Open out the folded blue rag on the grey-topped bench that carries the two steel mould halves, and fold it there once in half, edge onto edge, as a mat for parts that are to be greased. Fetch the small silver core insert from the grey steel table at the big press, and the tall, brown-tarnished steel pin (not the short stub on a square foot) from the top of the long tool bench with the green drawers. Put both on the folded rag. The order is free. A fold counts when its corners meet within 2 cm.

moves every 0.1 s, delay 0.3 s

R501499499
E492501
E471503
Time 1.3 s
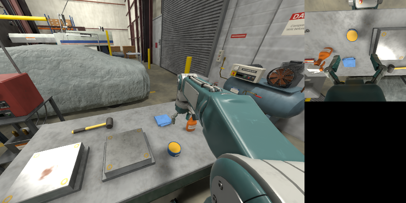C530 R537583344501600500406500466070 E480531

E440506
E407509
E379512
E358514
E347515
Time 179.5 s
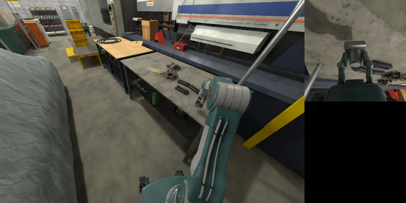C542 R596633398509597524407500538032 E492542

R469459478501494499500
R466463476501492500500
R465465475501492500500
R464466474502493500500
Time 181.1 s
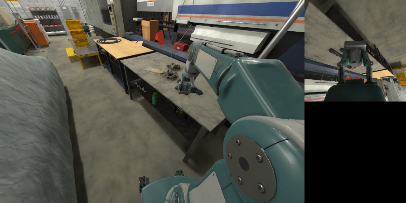C542 R543572361500595532400500500032 E492542

R468468477501493501500
R479479485
hold
hold
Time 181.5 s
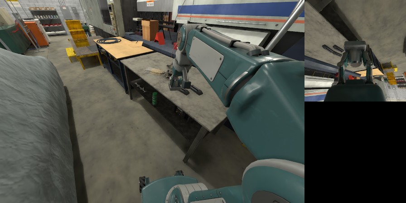C542 R526558349496594534401500488032 E492542

R501497500
hold
R501497499 B498499501
B493497503
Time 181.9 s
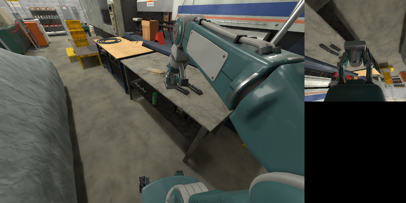C542 R524556348495594533401500487032 E492542

B488495505
B483494507
B478492509
B473490511
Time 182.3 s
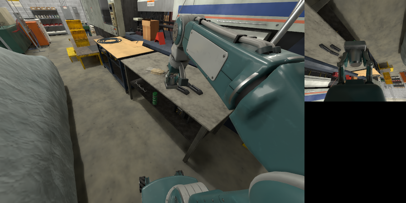C542 R524556348495594533401500487032 E492542

B468489512
B464487514
B460485516
B457483518
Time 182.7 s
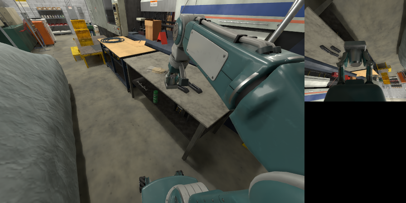C542 R524556348495594533401500487032 E492542

B453482520
B449481521
B445480522
B442478524
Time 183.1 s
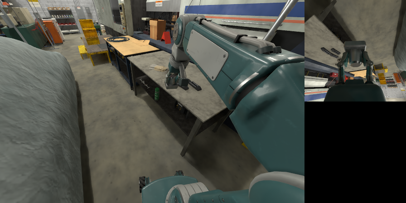C542 R524556348495594533401500487032 E492542

B439476525
B437475526
B436475526
B434475527
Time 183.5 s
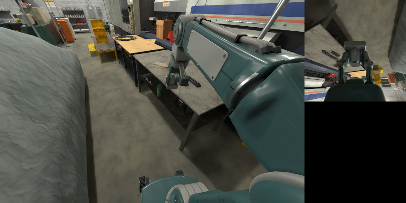C542 R524556348495594533401500487032 E492542

B432474528
B430473529
B430473529
B429473529
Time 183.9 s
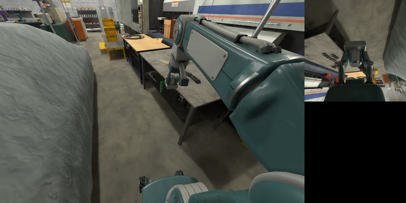C542 R524556348495594533401500487032 E492542

B430473529
B430473529
B430473528
B431473528
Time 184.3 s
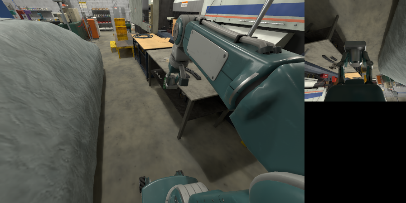C542 R524556348495594533401500487032 E492542

B432474528
B434474527
B436475526
B439476526
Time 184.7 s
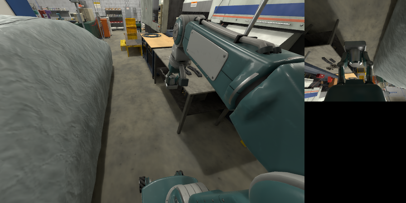C542 R524556348495594534401500487032 E492542

B441478525
B444479523
B447480521
B450481520
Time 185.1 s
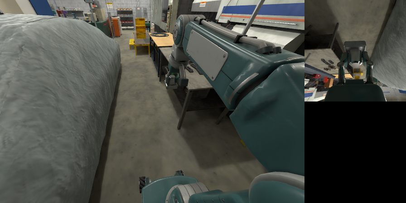C542 R524556348495594534401500487032 E492542

B454483519
B458484517
B463486515
B467488514
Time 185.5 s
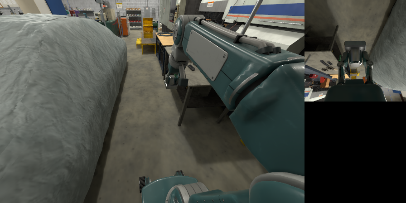C542 R524556348495594534401500487032 E492542

B471489512
B475491510
B480493508
B486495506
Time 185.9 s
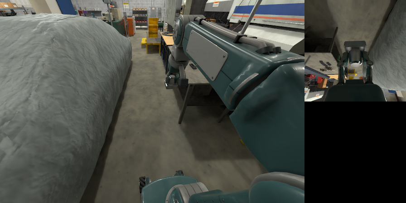C542 R524556348495594534401500487032 E492542

B491497504
hold
B497502503
B495507509
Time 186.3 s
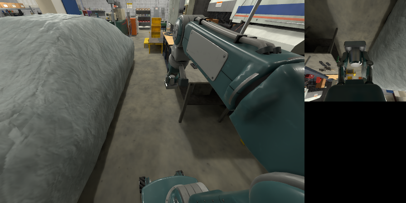C542 R524556348495594534401500487032 E492542

B490515518
B485523527
B481530536
B476535543
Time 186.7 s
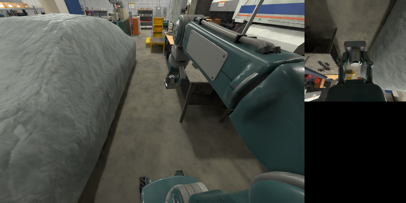C542 R524556348495594533401499487032 E492542

B472540550
B468544557
B465549562
B462552566
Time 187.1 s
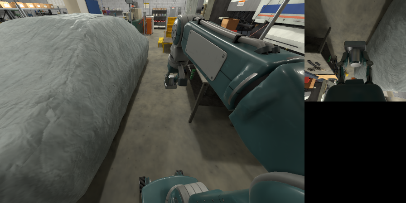C542 R523556348495594533401500487032 E492542

B460555570
B459557573
B458558574
B458558574
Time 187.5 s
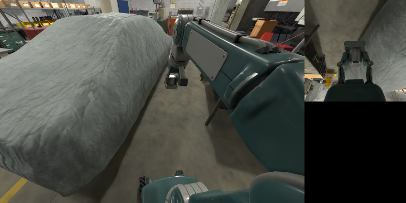C542 R524556348495594533401500487032 E492542

R501497499501499500500 B458557573
B459555571
B461553568
B464550564
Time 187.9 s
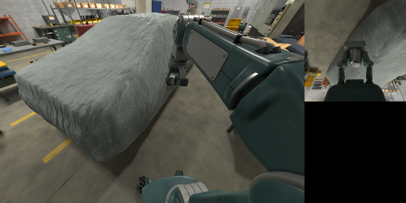C542 R524556348495594534401500487032 E492542

B468546559
B471541553
B475536545
B479531538
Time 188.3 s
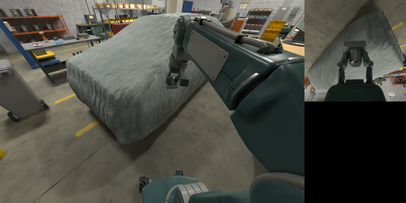C542 R525556348495594534401500486032 E492542

B484525531
B489518522
R502498499 B494510513
B498504505
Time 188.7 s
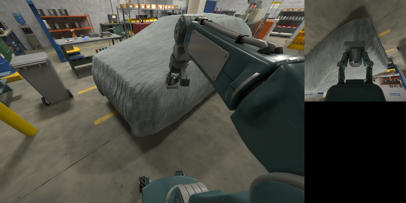C542 R525556348495594534401500486032 E492542

B503505504
B508511508
B513521513
B517530518
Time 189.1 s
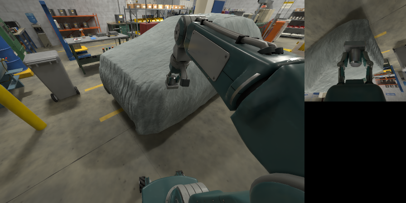C542 R525556348495594534401500486032 E492542

B521537524
B525542529
B528546532
R499497499 B531551535
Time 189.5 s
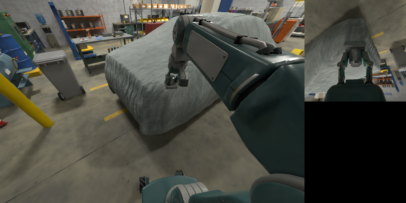C542 R524556348495594534401499486032 E492542

B532555538
B534558541
B535560542
B536561542
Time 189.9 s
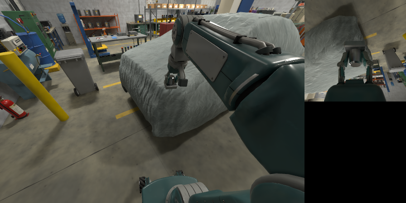C542 R523556348495594534401500486032 E492542

B535561542
B534559541
B533557539
B532554537
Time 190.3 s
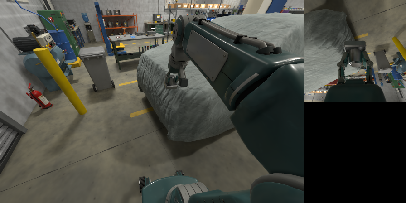C542 R524556348495594534401500486032 E492542

B529549534
B526544531
B523538527
B519531522
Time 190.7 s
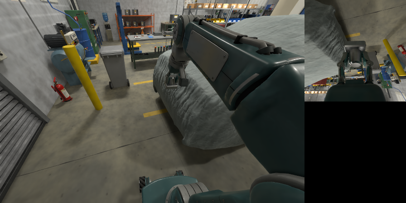C542 R524556348495594534401500486032 E492542

B515524517
B510517512
B506509506
B503503501
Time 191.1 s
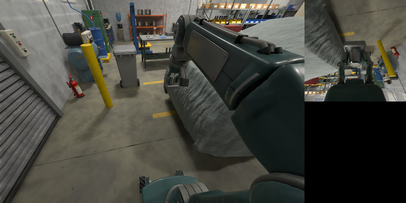C542 R525556348495594534401500486032 E492542

B506501500
B512502500
B520505499
B526508499
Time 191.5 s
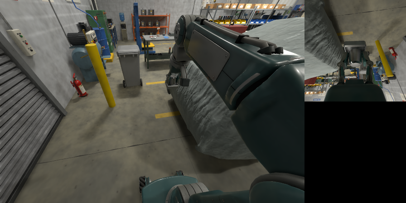C542 R525556348495594534401500486032 E492542

B532510499
B538510499
B544511498
B550512498
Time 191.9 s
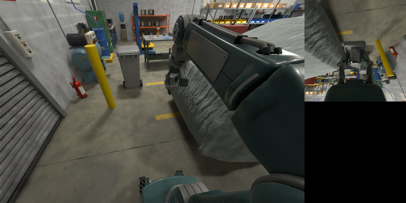C542 R524556348495594534401500486032 E492542

B554514499
B558515499
B561516498
B565516498
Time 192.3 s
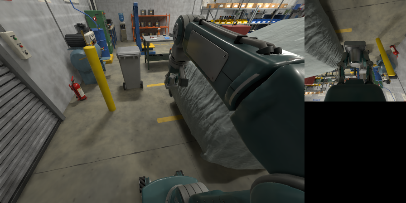C542 R524556348495594534401500486032 E492542

B567517498
B569518498
B570518498
B571518498
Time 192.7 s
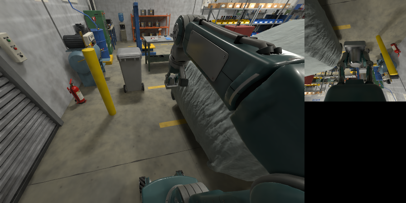C542 R524556348495594534401500486032 E492542

B572518498
B571518498
B570518498
B567518498
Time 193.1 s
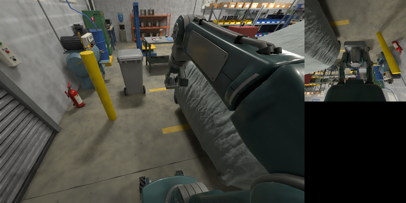C542 R524556348495594534401500486032 E492542

B565517498
B562516498
B559515498
B554514498
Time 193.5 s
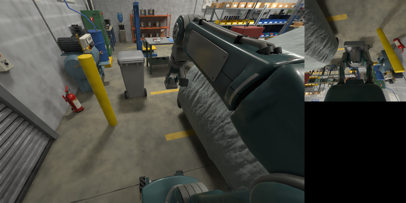C542 R524556348495594534401500486032 E492542

B549513498
B544511499
B539510499
B533508499
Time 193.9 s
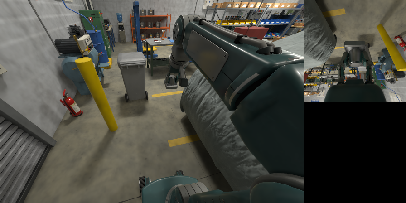C542 R524556348495594534401500486032 E492542

B527507499
B520505499
B513504500
B507502500
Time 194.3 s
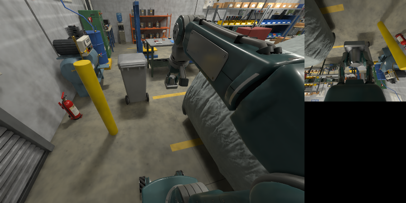C542 R524556348495594534401500486032 E492542

hold
hold
hold
hold
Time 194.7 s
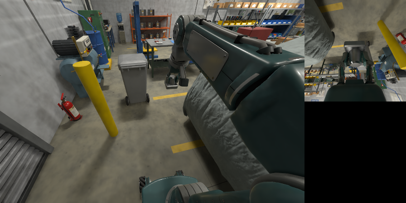C542 R524556348495594534401500486032 E492542

hold
B501500499
B505502498
B510503496
B515505494
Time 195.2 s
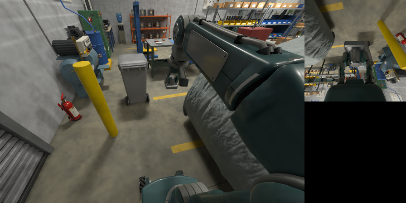C542 R524556348495594534401500486032 E492542

B520507492
B525508491
B529509489
B534511486
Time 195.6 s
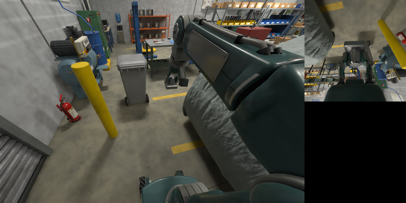C542 R524556348495594534401500486032 E492542

B538512484
B543513483
B547514482
B550516480
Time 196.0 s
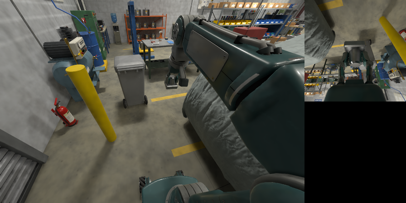C542 R524556348495594534401500486032 E492542

B553517478
B557518477
B561518476
B563519475
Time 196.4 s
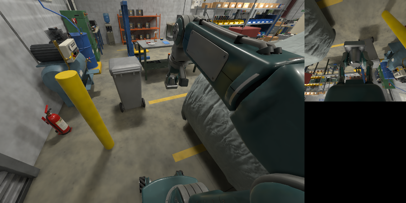C542 R524556348495594534401500486032 E492542

B565520474
B567521473
B569521473
B570521472
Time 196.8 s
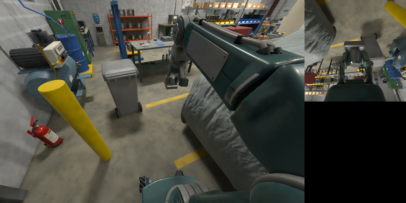C542 R524556348495594534401500486032 E492542

B572521471
B572522471
B573522471
B572522471
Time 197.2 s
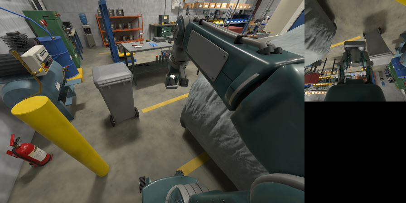C542 R524556348495594534401500486032 E492542

B572522471
B572521471
B571521472
B569521473
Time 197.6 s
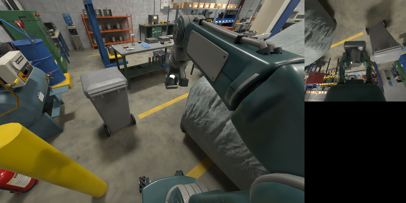C542 R524556348495594534401500486032 E492542

B567521473
B566520473
B564519475
B560518476
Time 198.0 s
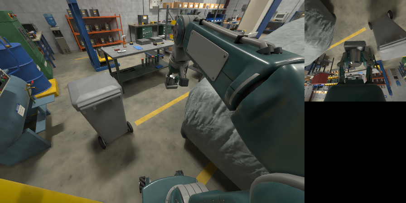C542 R524556348495594534401500486032 E492542

B557518477
B554517478
B551516480
B547515481
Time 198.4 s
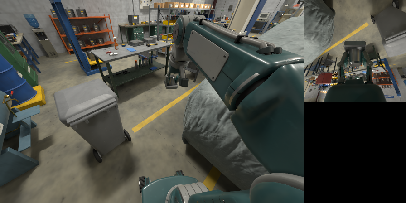C542 R524556348495594534401500486032 E492542

B544514482
B539512484
B535511486
B530509488
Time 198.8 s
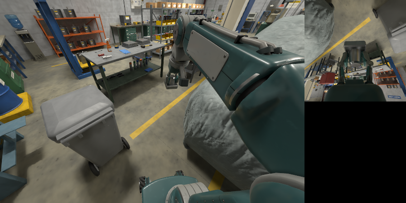C542 R524556348495594534401500486032 E492542

B525508490
B520507492
B516505494
B511504495
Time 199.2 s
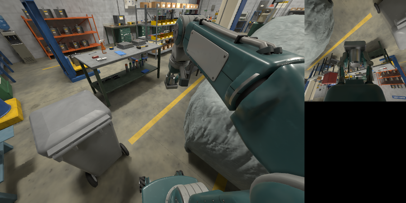C542 R524556348495594534401500486032 E492542

B506502497
B503501499
B504500500
B508500500
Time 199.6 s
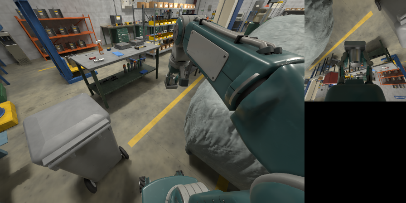C542 R524556348495594534401500486032 E492542

B514500500
B520500501
B524500501
B529500500
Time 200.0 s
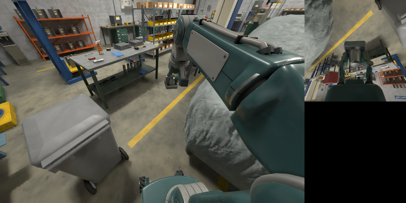C542 R524556348495594534401500486032 E492542

B533500500
B538500500
B542500500
B546500500
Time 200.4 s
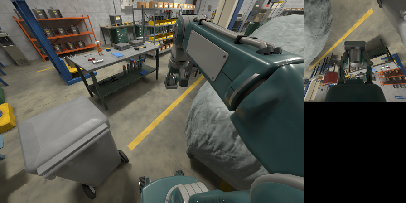C542 R524556348495594534401500486032 E492542

B550500500
B553500500
B557500500
B560500500
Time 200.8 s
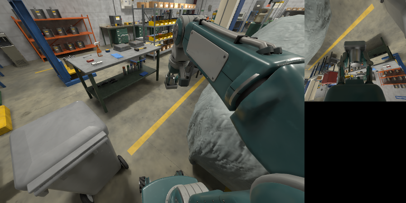C542 R524556348495594534401500486032 E492542

B563500500
B566500501
B569500501
B570500500
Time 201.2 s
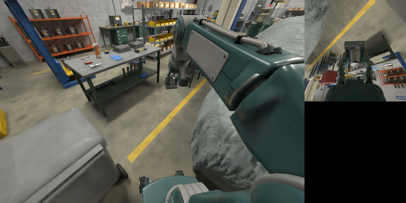C542 R524556348495594534401500486032 E492542

B572500500
B574500500
B575500500
B576500500
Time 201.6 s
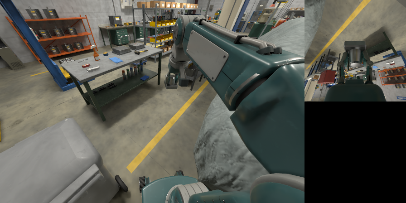C542 R524556348495594534401500486032 E492542

B576500500
B576500501
B575500501
B575500500
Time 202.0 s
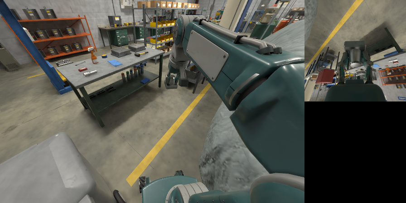C542 R524556348495594534401500486032 E492542

B574500500
B573500500
B572500500
B570500500
